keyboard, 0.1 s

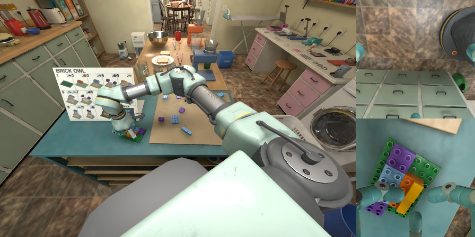R -245 526 338, 2 100 4, -29 4 -96, 33, tips 0 -25 133, 21 12 133, -21 12 133. L -538 341 -20, 0 100 0, 85 0 53, 142, tips 0 82 147, 71 -41 147, -71 -41 147. Base. Head -32 50. Camera 1435, 0 77 64, 100 0 0

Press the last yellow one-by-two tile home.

R> r3 w1 x1
